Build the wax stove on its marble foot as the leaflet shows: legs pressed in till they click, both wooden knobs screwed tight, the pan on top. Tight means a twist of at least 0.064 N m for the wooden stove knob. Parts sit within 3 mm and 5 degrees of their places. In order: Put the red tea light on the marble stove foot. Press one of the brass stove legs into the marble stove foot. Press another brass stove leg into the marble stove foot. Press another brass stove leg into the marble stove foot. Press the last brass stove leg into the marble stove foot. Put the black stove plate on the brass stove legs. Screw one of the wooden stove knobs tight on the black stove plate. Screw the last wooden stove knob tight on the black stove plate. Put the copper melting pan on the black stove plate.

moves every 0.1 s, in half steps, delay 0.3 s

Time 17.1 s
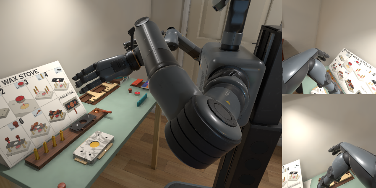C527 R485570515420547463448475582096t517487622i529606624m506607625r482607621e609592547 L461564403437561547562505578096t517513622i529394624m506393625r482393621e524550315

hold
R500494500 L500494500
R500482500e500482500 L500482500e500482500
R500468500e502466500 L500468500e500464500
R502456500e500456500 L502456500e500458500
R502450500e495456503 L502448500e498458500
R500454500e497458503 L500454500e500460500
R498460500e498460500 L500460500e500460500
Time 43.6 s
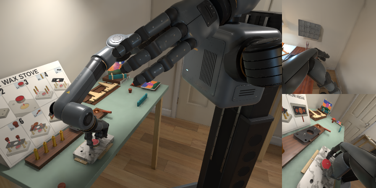C527 R456636407492600505541499591020t517521624i526569625m506545563r487542557e476551453 L498523332422561514521505598096t517513622i529394623m506393625r482393621e625503324

Rt501508499i499493499r500501500
Rt500503500i500497500r500501500
R500498500t500499500i500501500r500499500
R500496500t500498500r500499500
R500494500t500498500i500502500
R500488500t500498500i500502500
R500480500t500495500i500506500m500500502r500500501
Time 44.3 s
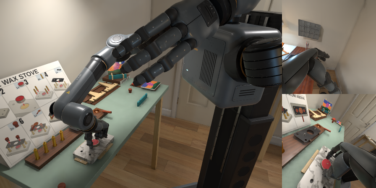C527 R456636407492600505541499591021t516520624i526570625m506545563r486543557e476551453 L498523332422561514521505598096t517513622i529394623m506393625r482393621e625503324

R502468500t501491500i501510500m500499506r500499505
R502460500t501493500m500500506r500498506
R502460500m500500506r500499506
R500464500m500500506r500500505e495472503
R500480500e497478495
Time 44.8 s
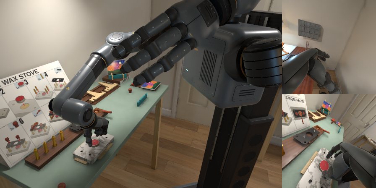C527 R456632407492600504541499591028t516516624i526575625m506545564r487542558e475549454 L498523332422561514521505598096t517513622i529394623m506393625r482393621e625503324

R500494500m500499503r500500502
hold
Rm500500501
Ri500501500
Rt500498500i500504501m500500505
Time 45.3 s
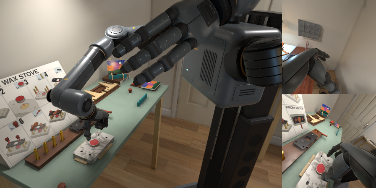C527 R456624407492600505541499591036t517510624i527581625m506544574r487540566e474543455 L498523332422561514521505598096t517513622i529394623m506393625r482393621e625503324

Rt500491500i501511501m500505522
Rt500483500i502519500m500529543
Rt500480498i502518498m500552542
Ri501512497m500552525
Rt500493498m500537506
Rm500518500
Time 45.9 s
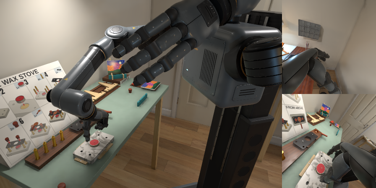C527 R456624407492600505541499591054t517501624i528594626m506549600r487540566e474543455 L498523332422561514521505598096t517513622i529394623m506393625r482393621e625503324

hold
hold
hold
hold
R491492502500494500500t500508502i500499500m500498500
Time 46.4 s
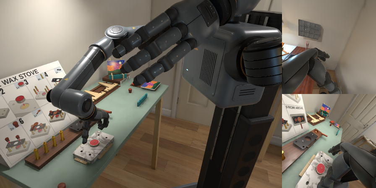C527 R456624407492600505541499591096t517487622i529603625m506607625r487540566e474543455 L498523332422561514521505598096t517513622i529394623m506393625r482393621e625503324

R479486503500484498500t500514502i499494500m500492500
R457486508499470498500t500517501i499490500m500488500
R435490511499454496500t500512500i499491499m500488500
R416494514500434494500t500510500i499491499m500488500
R405498515500422494500t500512500i499490500m500488500
R403500517500422494500t500515500i499488500m500488500
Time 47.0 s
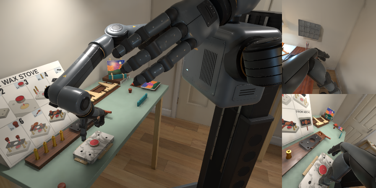C527 R453622407493600504533499594086t517497624i528597626m506602625r487540566e474541455 L498523332422561514521505598096t517513622i529394623m506393625r482393621e625503324

R408502514501428494500t500513500i499488500m500488500
R425506512501444496500t500509500i499488500m500488500
R449510508500464498500t500501500i500495500m500489500
R474508506500482500500t500502500i500495500m500495500
R491504502t500500499i500498500m500500499
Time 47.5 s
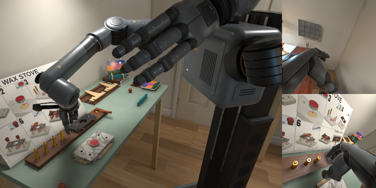C527 R426621412500600501464499593044t517519624i526578625m506581625r487540566e473535458 L498523332422561514521505598096t517513622i529394623m506393625r482393621e625503324

Rt500506499i500495499m500499499r500500499
Rt499500500i500499500m500499500r500500501
R502502500t500503500i500498500m500497500r500500499
R500510500500500502500t500498500i500501500m500499500r500500501
R500522500t500499500i500501500m500499500
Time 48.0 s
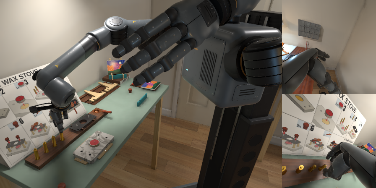C527 R419623413501600501448500586031t517524623i526570625m506572624r487540566e473535459 L498523332422561514521505598096t517513622i529394623m506393625r482393621e625503324

R500532498
R500534498t500502500i500498500m500498500
R500526500t500504500i500495500m500496500
R500514502
R500504500t500504500i500496500m500496500
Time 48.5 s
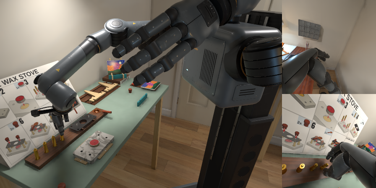C527 R419627413500600501448499586030t517524623i526570625m506570624r487540567e473538458 L498523332422561514521505598096t517513622i529394623m506393625r482393621e625503324

Rt500502500i500499500m500499500r500500499
Rt500505499i500498499m500498499r500500497
Rt500502500i500496500m500496500r500500501
Rt500503501r500500501
Rt500502501i500497501m500497501
Rt500504500i500495500m500496500
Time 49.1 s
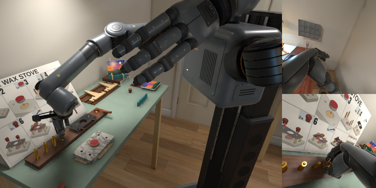C527 R419631413500600501448499586019t517530623i525564624m506565624r487540566e473540457 L498523332422561514521505598096t517513622i529394623m506393625r482393621e625503324

Rt500505500i499495500m500496500
Rt500505500i499494500m500495500
Rt500505500i499494500m500496500
Rt500501499i500498499m500500501
Rt501506498i500497498m500499499r500500499
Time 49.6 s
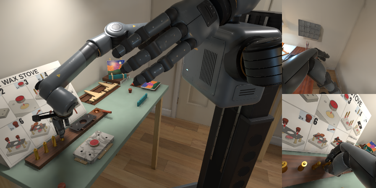C527 R419631413500600501448499586008t517534624i524558625m506559624r487540567e473540457 L498523332422561514521505598096t517513622i529394623m506393625r482393621e625503324

Rt501510497i500496498m500497498r500500497
hold
Ri500495498r500500497
R500498500r500500497
R500490500r500500497
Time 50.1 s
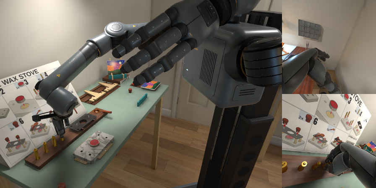C527 R419631413500600501448499586004t517536624i524556625m506557625r487540566e473540457 L498523332422561514521505598096t517513622i529394623m506393625r482393621e625503324

R502480500
R507474496m500496498r500500497
R517472490
R542478471
R567484455r500501498
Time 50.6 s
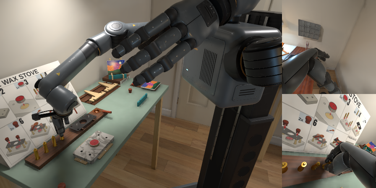C527 R419629412500600501448499586004t517537624i524556625m506557624r487540561e473539457 L498523332422561514521505598096t517513622i529394623m506393625r482393621e625503324

R584494445
R587500442
R570510452502500499500r500501499
R547516471
R522512487
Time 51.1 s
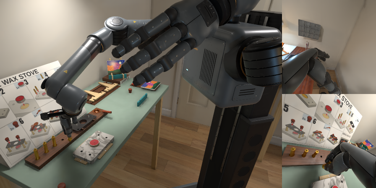C527 R433624404500600500448499586004t517537624i524556625m506557624r487541558e474535455 L498523332422561514521505598096t517513622i529394623m506393625r482393621e625503324

R505504497
R500500500
hold
hold
R500504498500500498500
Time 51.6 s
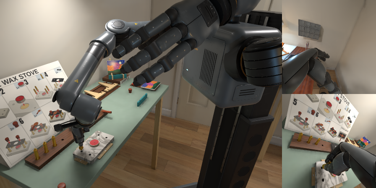C527 R444626396500600502448498586004t517537624i524556625m506557624r487542557e475537449 L498523332422561514521505598096t517513622i529394623m506393625r482393621e625503324

R499508498503500497500
R498510500
R498512501
R500514500
R502514500
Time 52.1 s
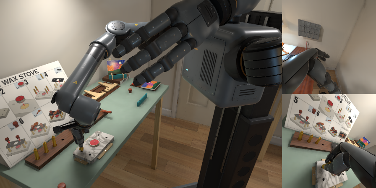C527 R444627396501600502448499586004t517537624i524556625m506557624r487542557e476538448 L498523332422561514521505598096t517513622i529394623m506393625r482393621e625503324

R502512500
R500510500
R500510500
hold
hold
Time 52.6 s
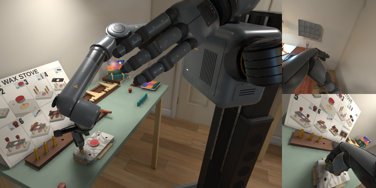C527 R444631396501600503448498586003t517537624i524556625m506557624r487542557e476540447 L498523332422561514521505598096t517513622i529394623m506393625r482393621e625503324

R500500500
R500494500
R500494500
Rt501505499i500497500m500497499
Rt501506498i500497499r500500501
Rt501507498i500496499
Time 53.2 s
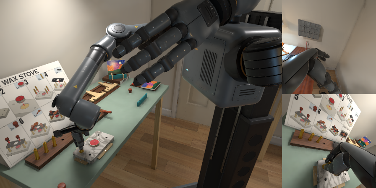C527 R444631396502600503448498586003t517537624i524556624m506557624r487542557e476540447 L498523332422561514521505598096t517513622i529394623m506393625r482393621e625503324

Rt501506498i500497499
R500500500t500502500i500499500m500499500r500500499
Rt500499500i500501500m500501500r500500499
R502486500t500498500i500502500
R498470501t500498500i500502500m500502500
R484454504500496500500t500498500i500502500m500503500
R468446511500490500500t500495500i501507500m500506500r500499502
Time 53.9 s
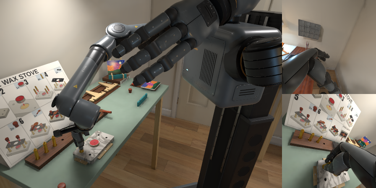C527 R444630396502600503448498586005t517536624i524557625m506558625r487542557e476540447 L498523332422561514521505598096t517513622i529394623m506393625r482393621e625503324

R438460517498484501500t500490500i501511500m500511500r500499505
R412480523498478501500i501510500r500499505
R404498527498476500500m500505500r500499506
R413508525498476501500r500499505
R433518520500482502500r500500504
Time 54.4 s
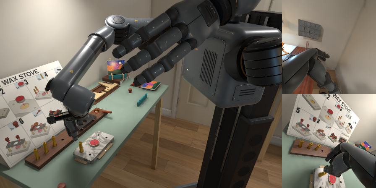C527 R436619398501600502442499582019t517530624i525564625m506565625r487541559e474533451 L498523332422561514521505598096t517513622i529394623m506393625r482393621e625503324

R458522512500488502500
R480516505r500500501
hold
hold
hold
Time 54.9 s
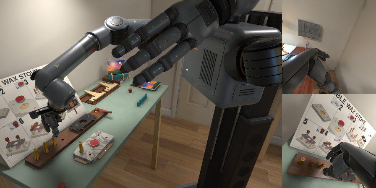C527 R416622404501600501428499570030t516524624i526570625m506570625r487540566e474535455 L498523332422561514521505598096t517513622i529394623m506393625r482393621e625503324

R500510500
R500524500498500500500
R500534500
R500534500t500504500i500495500m500497500
R500526500t500506500i499494500m500495500
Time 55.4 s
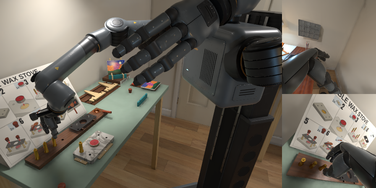C527 R415623404500600501428499569030t516524624i526570625m506570625r487540566e474536455 L498523332422561514521505598096t517513622i529394623m506393625r482393621e625503324

R500514500t500503500i500497500m500497500
Rt501506499i500496499m500497499
Rt500501500i500499500m500498500
Rt500503500i500496500m500497500
R500500500t500504500i499495500m500495500
